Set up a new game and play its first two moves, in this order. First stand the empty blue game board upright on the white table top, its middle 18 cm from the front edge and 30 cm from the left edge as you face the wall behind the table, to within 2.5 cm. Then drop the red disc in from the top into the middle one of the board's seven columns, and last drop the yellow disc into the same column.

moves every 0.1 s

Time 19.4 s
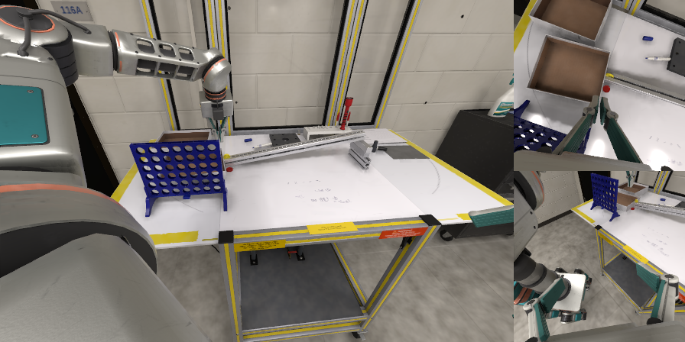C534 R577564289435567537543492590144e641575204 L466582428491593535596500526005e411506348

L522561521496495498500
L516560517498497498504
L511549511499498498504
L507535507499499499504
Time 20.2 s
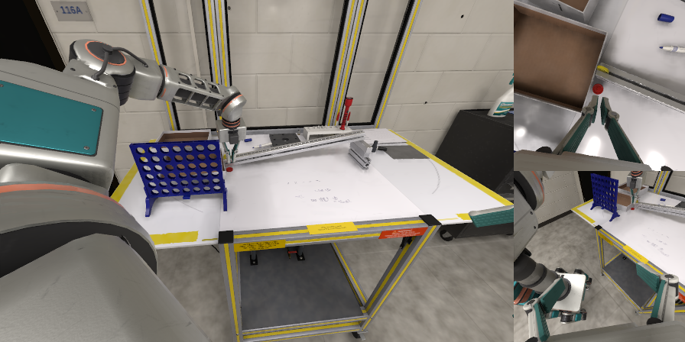C534 R577564289435566537543492590144e641575204 L473607435490595530595500531008e425516357

L500501500500500500503
L500500500500500500503
L500500500500500500495
hold
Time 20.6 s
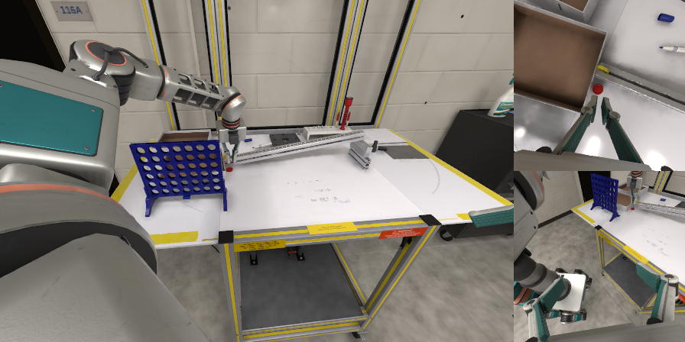C534 R577564289435566537543492590144e641575204 L473607435490595530595500531011e425516357

hold
hold
hold
L498506504
L496512508e501512505
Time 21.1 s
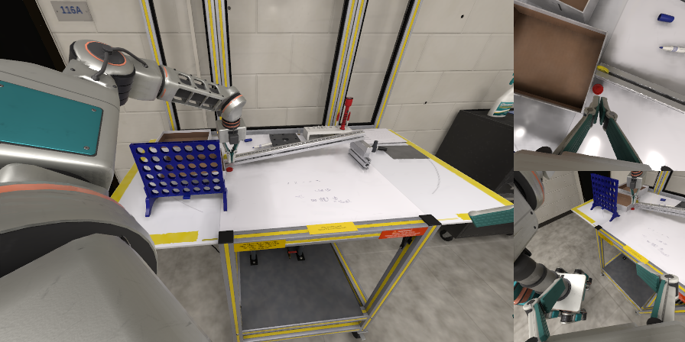C534 R577564289435566537543492590144e641575204 L473607435490595530595500531003e425517357

L494520514500499500500
L493525517
L494524515
L496521511
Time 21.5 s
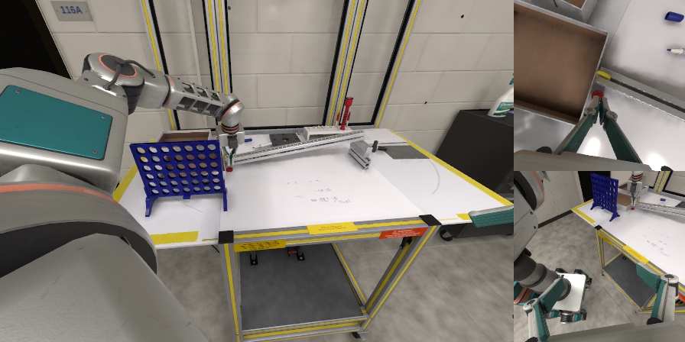C534 R577564289435567537543492590144e641575204 L471614440490595529595500532003e427522360

L497516507
L498513505
L499509503
L501505501
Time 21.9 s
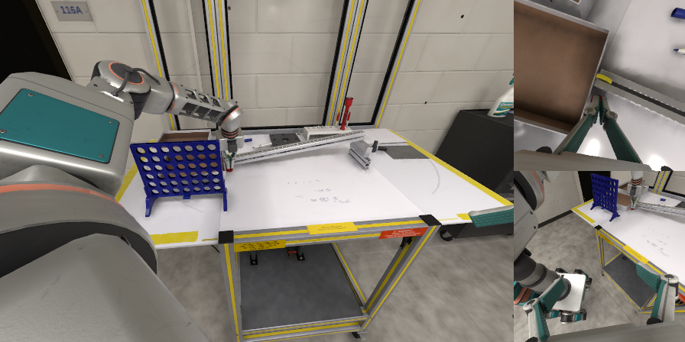C534 R577564289435566537543492590144e641575204 L470619442490595529595500532002e428525361

L503502499
L507501497
L512501495
L518500492
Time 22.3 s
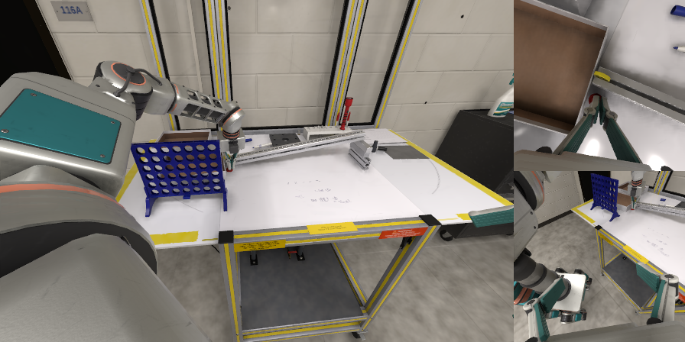C534 R577564289435566537543492590144e641575204 L472620441490595530595500532003e430525361

L523500490
L526499488
L528500487
L529500487
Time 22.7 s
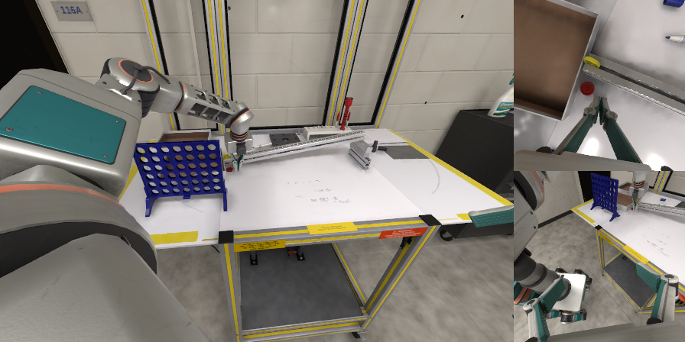C534 R577564289435566537543492590144e641575204 L480620437490595530595500532003e434523361

L529500486
L528500487
L524500489
L520499491e510501501
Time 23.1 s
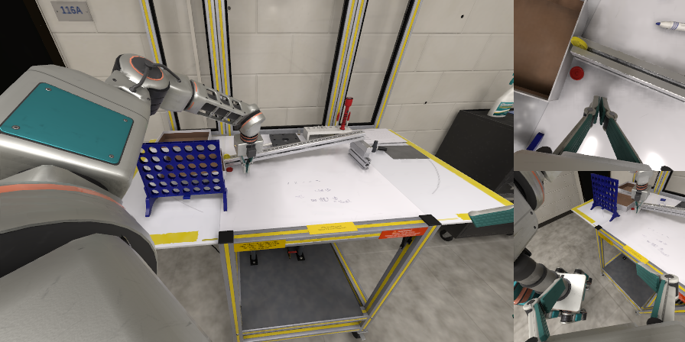C534 R577564289435566537543492590144e641575204 L489620433490595530595500532003e440522361

L512493494e502498499
L506487495
L502486496503500501500
L501488496507500502538
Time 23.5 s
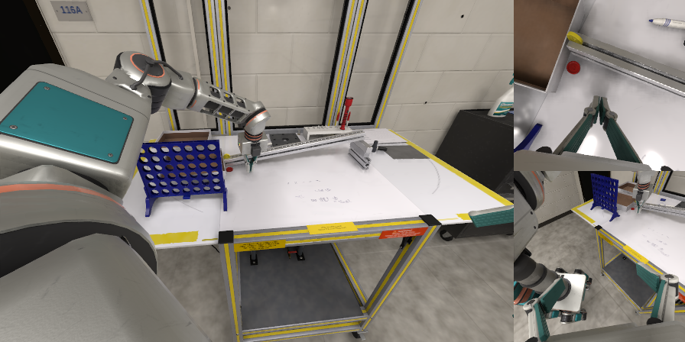C534 R577564289435566537543492590144e641575204 L492616431490595530595500532003e440521361

L500493496513500504500
L501496496517501506500
L500498496520501507500
L501498495521501507500e514488496
